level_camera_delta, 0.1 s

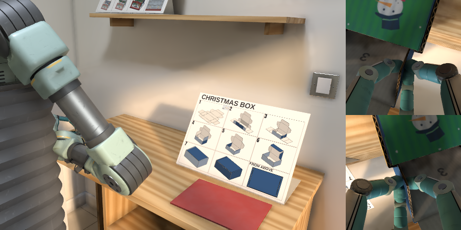R -217 433 976, 35 35 87, -53 -69 49, 1, tips 0 -9 143, 6 6 143, -8 -2 141. L -367 433 1097, 77 35 53, -59 70 40, 2, tips 0 11 144, 6 -3 146, -7 4 143. Base. Camera 540, 1 31 95, 100 -3 0

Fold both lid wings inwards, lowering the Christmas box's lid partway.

R499504501499499500504t500514492i484484486m519499490 L500501500500501501498t500492496i488508491m512502493 B500500500
